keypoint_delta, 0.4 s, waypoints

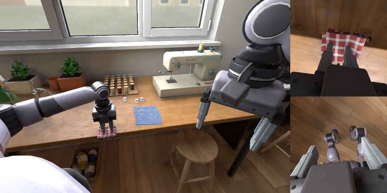R 174 216 209, 0 100 0, 82 0 -57, 94. L -175 464 460, 0 100 0, -99 0 -17, 26. Camera 1230, 0 52 85, 100 0 0

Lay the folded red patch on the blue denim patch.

R500500500 L500502498501500498501500498
